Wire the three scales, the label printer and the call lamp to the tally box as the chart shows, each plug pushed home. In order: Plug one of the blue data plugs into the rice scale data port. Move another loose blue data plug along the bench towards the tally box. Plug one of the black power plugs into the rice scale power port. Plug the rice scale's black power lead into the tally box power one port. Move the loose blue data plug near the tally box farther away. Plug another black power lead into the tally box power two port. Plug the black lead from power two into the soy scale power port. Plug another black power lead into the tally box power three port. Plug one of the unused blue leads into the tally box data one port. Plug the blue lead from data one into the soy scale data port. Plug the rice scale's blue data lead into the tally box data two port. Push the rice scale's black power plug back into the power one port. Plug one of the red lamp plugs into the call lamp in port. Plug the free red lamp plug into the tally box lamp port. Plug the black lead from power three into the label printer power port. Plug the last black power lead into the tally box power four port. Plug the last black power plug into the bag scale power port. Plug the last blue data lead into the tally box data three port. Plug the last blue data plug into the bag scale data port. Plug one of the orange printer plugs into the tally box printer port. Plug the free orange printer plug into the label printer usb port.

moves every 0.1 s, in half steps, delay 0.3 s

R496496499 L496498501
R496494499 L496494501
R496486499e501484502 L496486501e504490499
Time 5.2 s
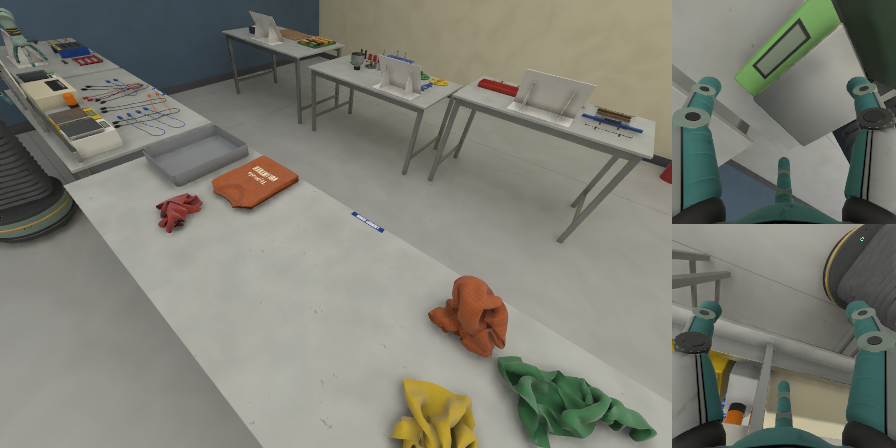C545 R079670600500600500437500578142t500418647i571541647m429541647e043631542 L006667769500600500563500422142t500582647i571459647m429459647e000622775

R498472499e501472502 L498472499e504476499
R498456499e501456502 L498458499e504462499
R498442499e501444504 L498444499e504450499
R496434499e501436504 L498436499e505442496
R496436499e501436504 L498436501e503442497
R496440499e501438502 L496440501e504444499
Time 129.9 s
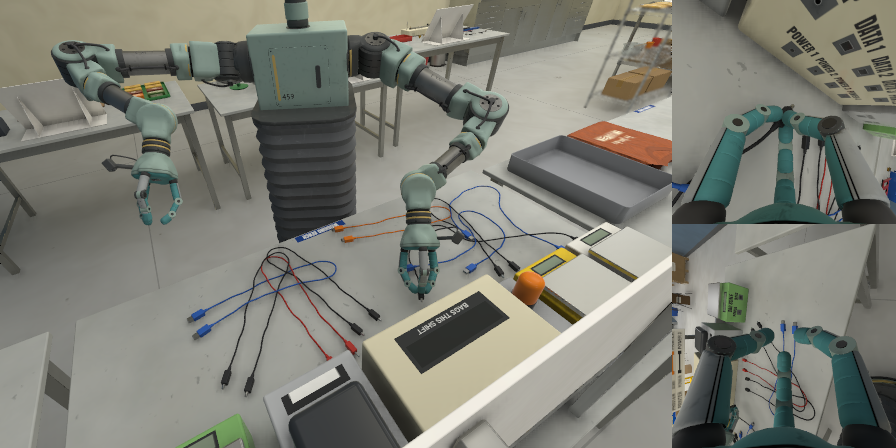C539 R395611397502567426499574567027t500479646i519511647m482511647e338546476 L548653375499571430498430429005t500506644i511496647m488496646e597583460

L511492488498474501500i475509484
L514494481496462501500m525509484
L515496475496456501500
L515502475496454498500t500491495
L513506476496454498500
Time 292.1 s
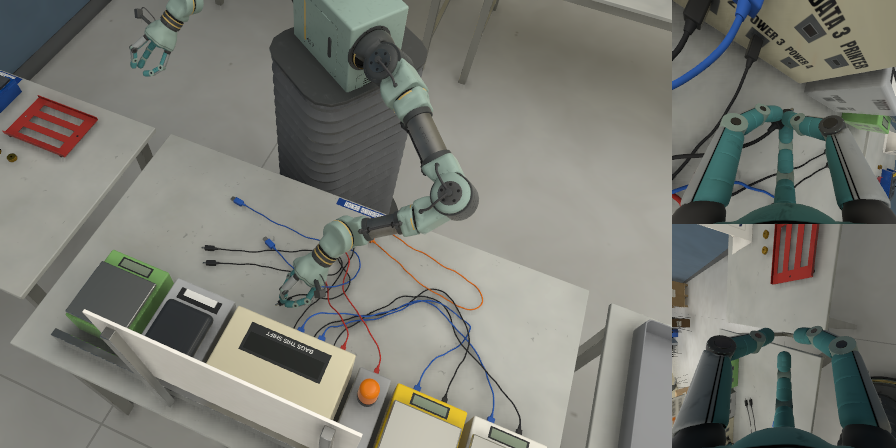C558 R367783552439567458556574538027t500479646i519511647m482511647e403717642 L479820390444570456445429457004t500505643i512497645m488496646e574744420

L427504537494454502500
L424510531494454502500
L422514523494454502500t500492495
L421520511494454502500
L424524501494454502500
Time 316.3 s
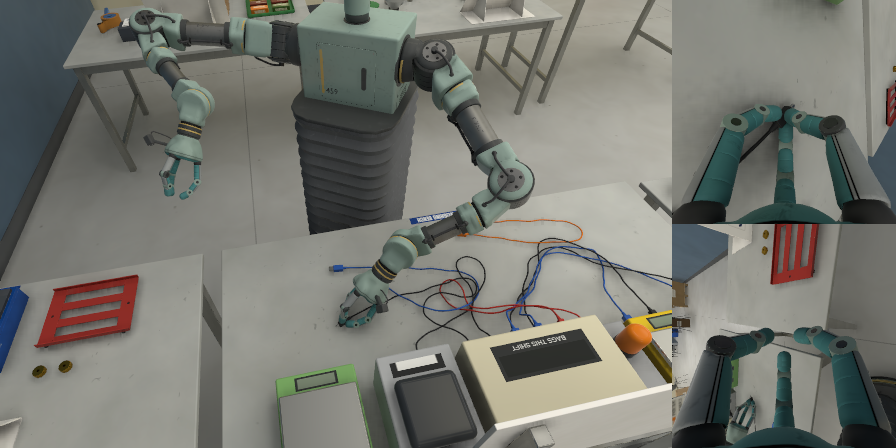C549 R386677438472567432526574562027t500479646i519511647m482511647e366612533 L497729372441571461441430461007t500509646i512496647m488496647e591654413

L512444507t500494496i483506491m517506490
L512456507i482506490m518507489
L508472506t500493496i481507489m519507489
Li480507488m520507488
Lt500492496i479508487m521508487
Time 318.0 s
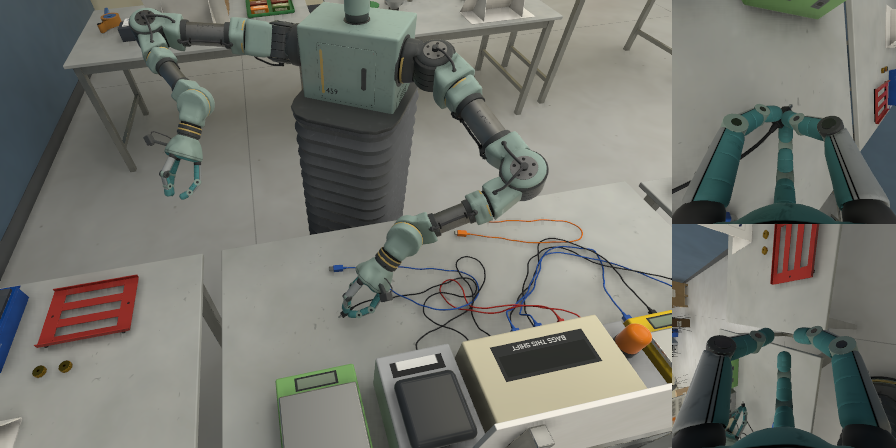C549 R386677438472567432526574562027t500479646i519511647m482511647e366612533 L499718372441571461441430461004t500505644i512496646m489496646e595646412

L479482482498460503500
L475482476496454502500t500492496i475507484m525508484
L475486474496452502500m526507484
L473490472496452502500t500493496
L473494469496452502500i474507484
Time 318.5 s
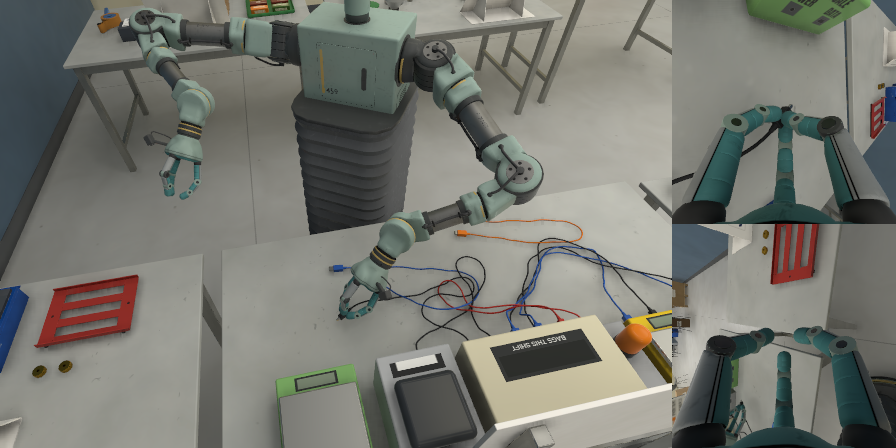C549 R386677438472567432526574562027t500479646i519511647m482511647e366612533 L497717370447570453447429453004t500505644i512495646m489496647e593649412

L471498468496450502500
L474500468496450502500
L474502468496450502500t500494497
L476502469496452502500m526507483
L477504468496452502500
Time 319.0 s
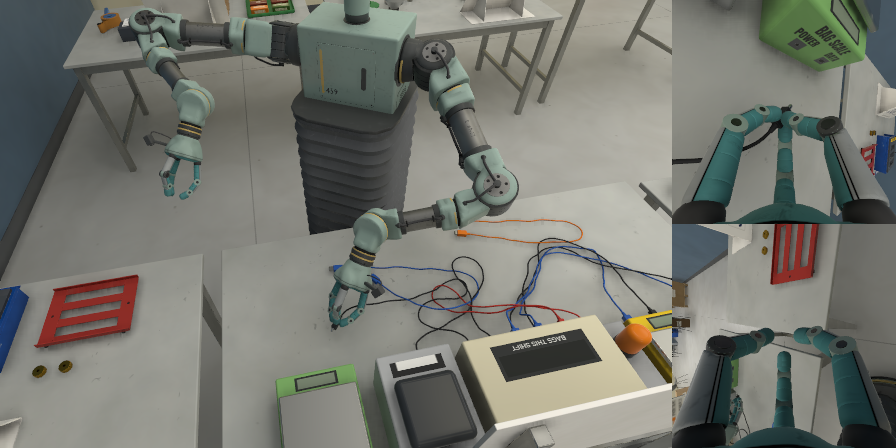C549 R386677438472567432526574562027t500479646i519511647m482511647e366612533 L492716363464569437466427440003t500505644i512495646m489495647e582656410

L478506466496452502500
L481510466497450500500t500495497
L484510465496450499500i473507483
L488512466496452499500m527507483
L493514462496454499500i473506483
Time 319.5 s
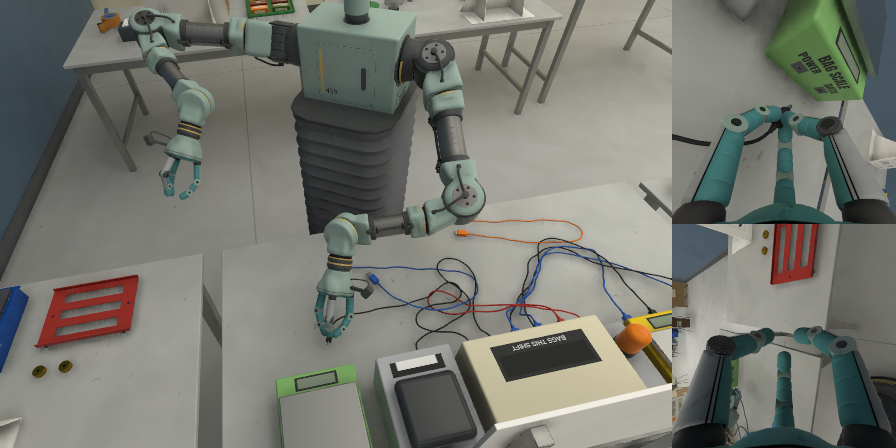C549 R386677438472567432526574562027t500479646i519511647m482511647e366612533 L487717356486567427488426434003t500505644i512495646m489496646e566663410

L499514462496458499500
L503510460497468500500t500496498
L508506463
L508500473
hold
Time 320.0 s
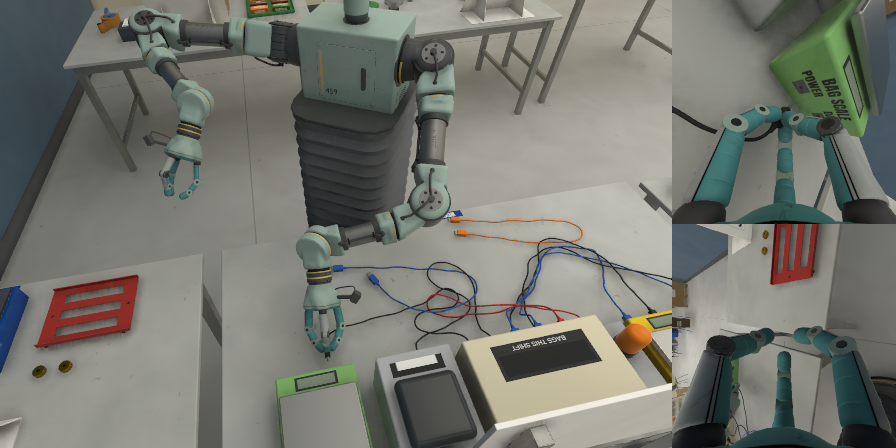C549 R386678438472567432526574562027t500479646i519511647m482511647e366612533 L486720348511565425508424435003t500505644i512495646m489496646e548668412

L504498495i472506483
Lt500497499
Lm527507482
Li472506482
Lt500496498i468508478m531509478
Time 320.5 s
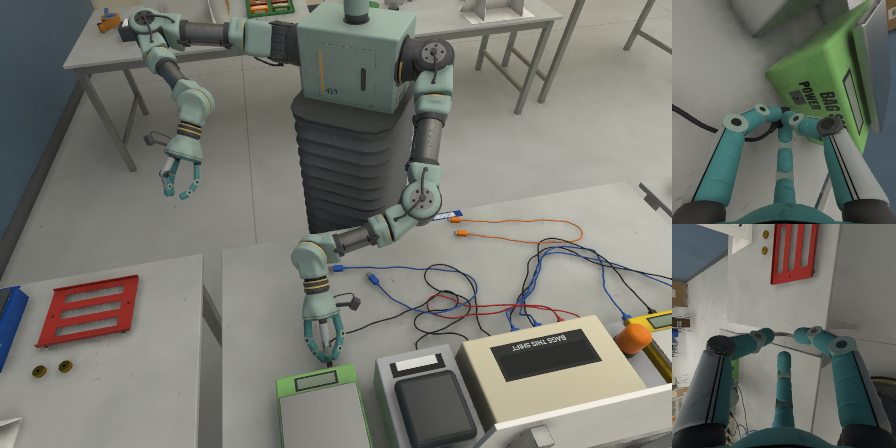C549 R386677438472567432526574562027t500479646i519511647m482511647e366612533 L486721344515565425512424436003t500505644i512495646m489496646e543667413

L502496497497500500500t500493496i466510474m534511474
L504494491496500499500i466510475
L504492488i467509476m532510476
L504494488
L504496488m533509476
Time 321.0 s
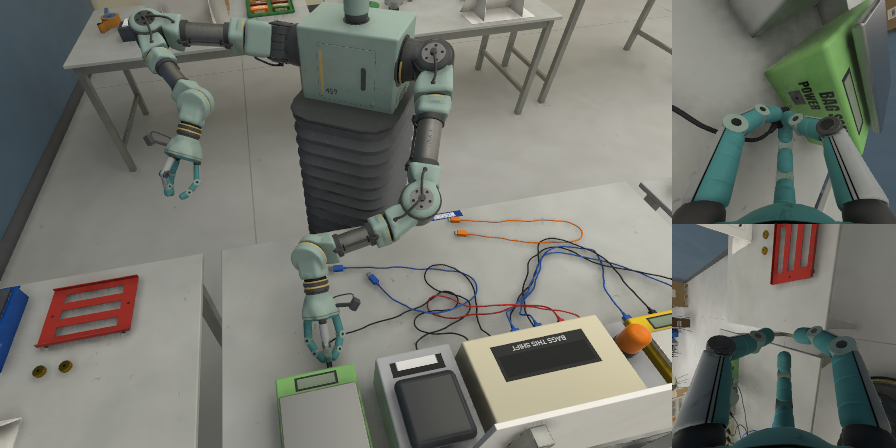C549 R386677438472567432526574562027t500479646i519511647m482511647e366612533 L486721343515564425512423437003t500504644i512496646m489496646e542667413

L506498489t500494497
L506496489
L506496489t500495497i466508476
L506496489
L506498489
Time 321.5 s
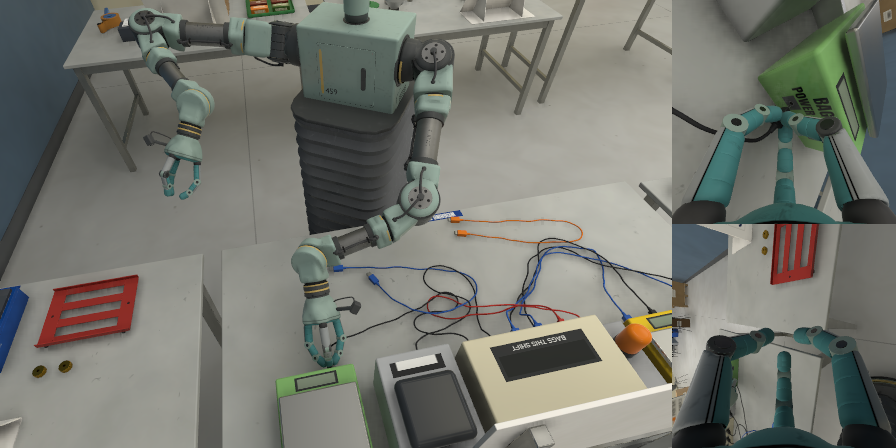C549 R386677438472567432526574562027t500479646i519511647m482511647e366612533 L487720340515563424512423438003t500504644i512496646m489496646e542666413

L506498489
L505498486t500496498
L506498485
L508498483i466508475
L508498483t500497498
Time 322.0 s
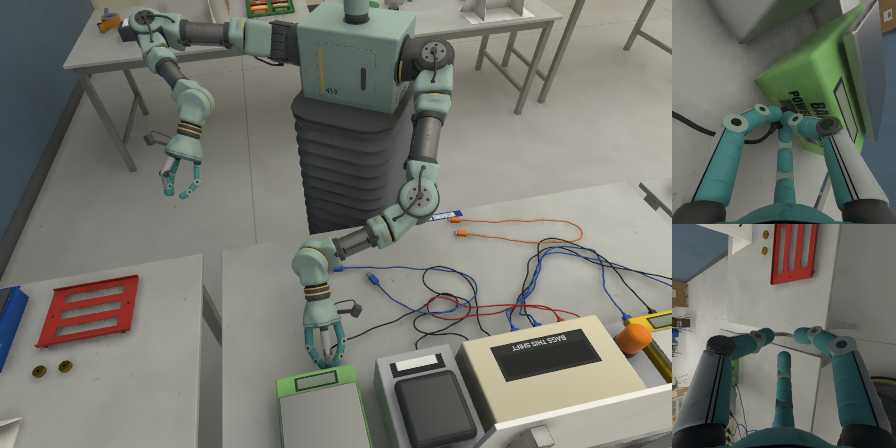C549 R386677438472567432526574562027t500479646i519511647m482511647e366612533 L487720339515563424512423438003t500504644i512495646m489496646e541665412

L509498482t500497499
Lt500498499i466509476m534509475
hold
L510498487t500486490i473515481m528514479
L509498494
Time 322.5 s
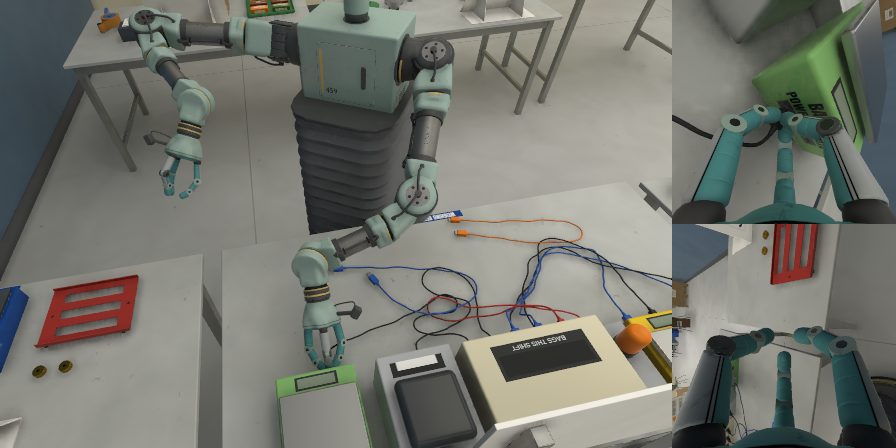C549 R386677439472567431526574562027t500479646i519511647m482511647e366612533 L487720338514564424512423437002t500503643i511494645m489496646e540665412

L508498496497498500500t500487491
L508498499
L508498499t500488492i472514481
hold
hold
hold
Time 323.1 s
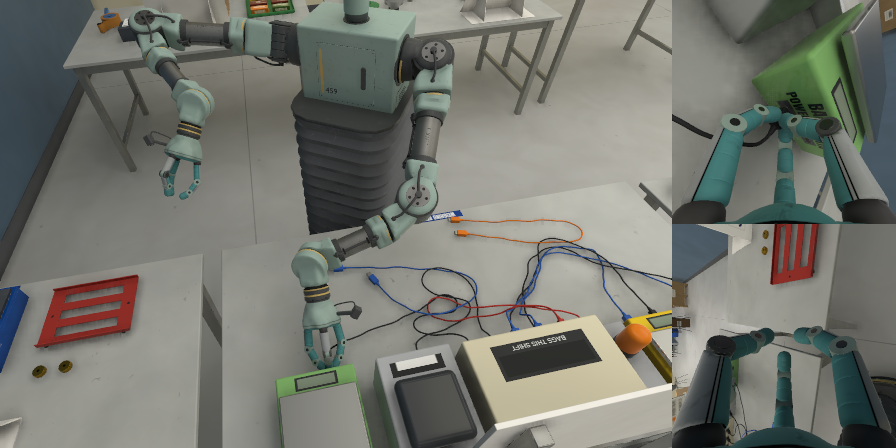C549 R386678438472567432526574562027t500479646i519511647m482511647e366611533 L487720338515564424512423438001t500502642i512495645m489496646e540665412

L504496498t500493495i482508489m518508489
L502496501t500499500i497502499m503502499
L501496506t500501500i501499500m499499500
L503498510497500500500t500502500i502499500m498499500
L502502514496502499500t500504499i502499499m497498499
L501502518t500509501i503497500m496497500
L502502521496500499500t500510503i504496500m497497500
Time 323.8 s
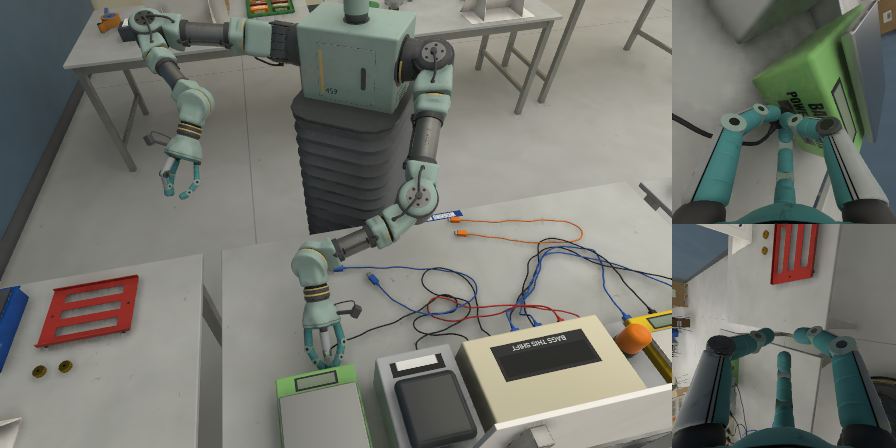C549 R386677438472567432526574562027t500479646i519511647m482511647e366612533 L487720338515563424512423438004t500503643i513494646m488496647e540665412

L503500520496500499500t500510503i503496500m498497500
L504500515t500507502i501498500
Lt500504501i498500500
Lt500502501
Lt500501501
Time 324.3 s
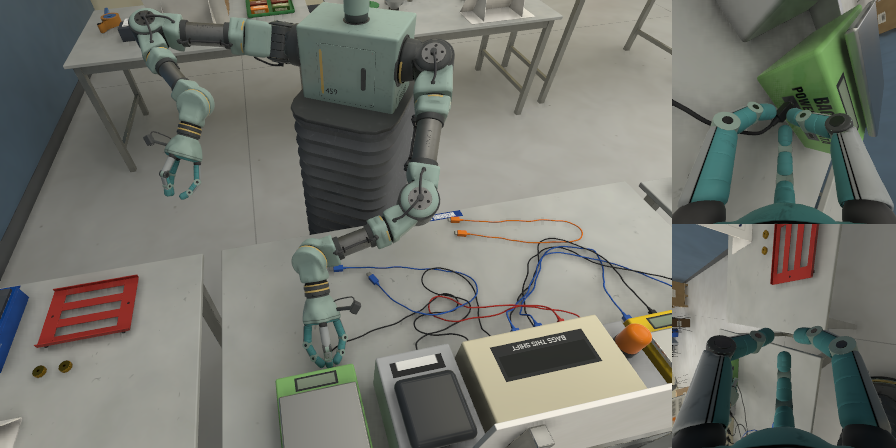C549 R386677438472567432526574562027t500479646i519511647m482511647e366612533 L487721341515561422511421440018t500514645i518491646m484492646e542667413

Lt500498501i498501501m503501501
Lt500496500i497502500
Lt500495500i496502500m504502500
Lt500495500i495503500m505503500
Lt500495500m505503500
Lt500495500i496502500m505503500
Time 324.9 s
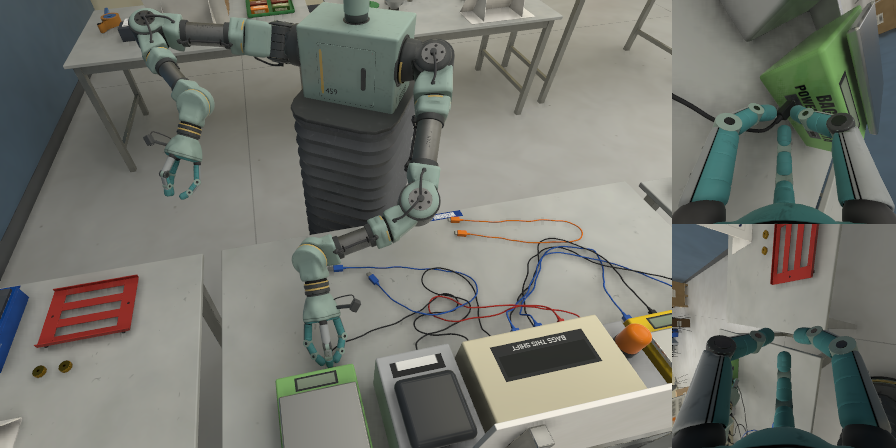C549 R386677438472567432526574562027t500479646i519511647m482511647e366612533 L487721342515560422511420441018t500516647i515491647m485492647e542668413

Lt500495500i499500500m505503500
Lt500495500m501501499
L503498500t500499500i498501499m503501499
L502498497t500496497i490505495m509505495
L505498494t500495497i489506495m510506495
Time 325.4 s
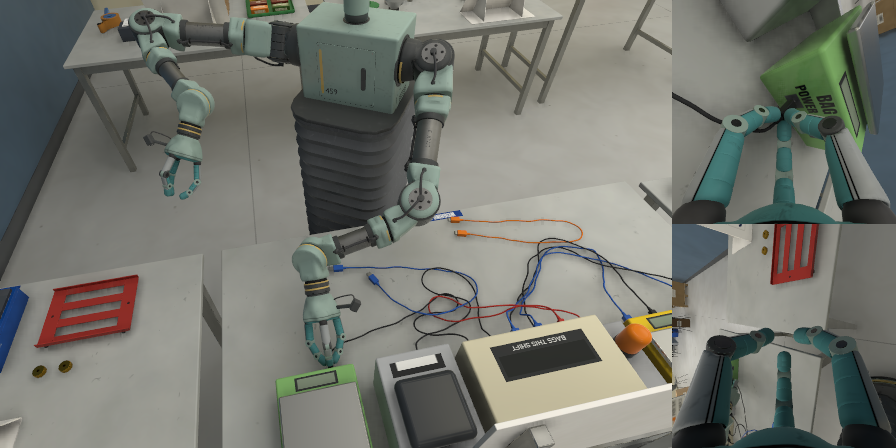C549 R386677438472567432526574562027t500479646i519511647m482511647e366612533 L487721342515561422511420441006t500508647i512493647m491495648e542668413

L504498491i490505495
L507496488i491505496
L506496485
L509498482
L510498480
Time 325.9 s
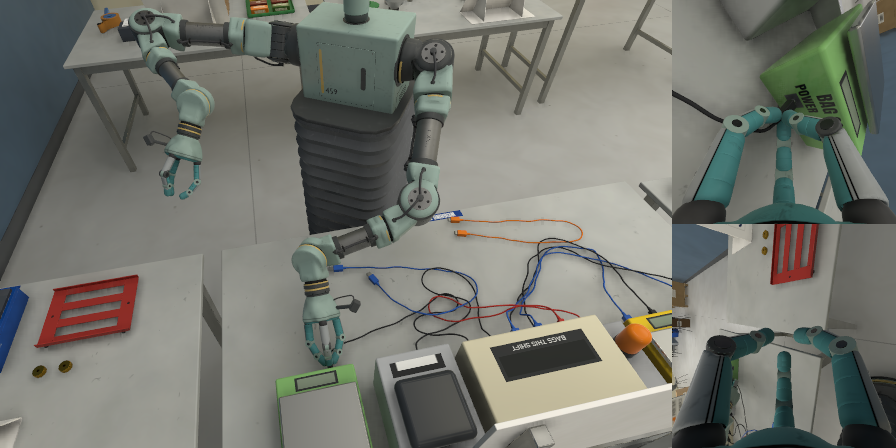C549 R386677438472567432526574562027t500479646i519511647m482511647e366612533 L486721342515561422511421440002t500506646i511494647m492495647e542668413

L512498477
L511496476
L512496474
hold
L514496478
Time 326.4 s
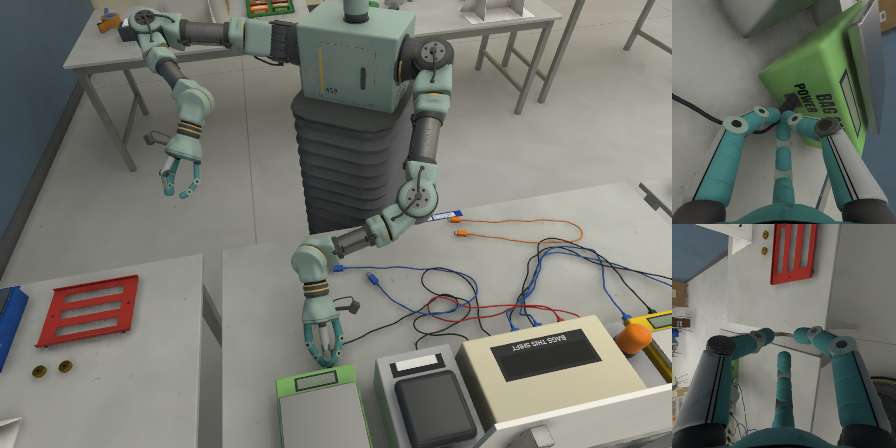C549 R386677439472567431526574562027t500479646i519511647m482511647e366611533 L486721341514561422511421440002t500504645i510492647m492494647e541667413

L512496484
L512496491
L511496496
L510496500
hold
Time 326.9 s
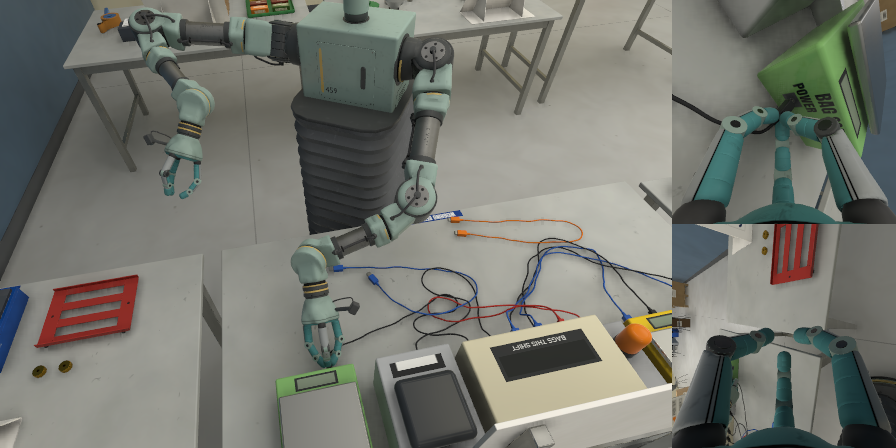C549 R386677439472567432526574562027t500479646i519511647m482511647e367611532 L486721341514562423511421439002t500503645i511491647m492493647e540667413

Li491506496m509506495
Li492505496
Li491506495
hold
hold
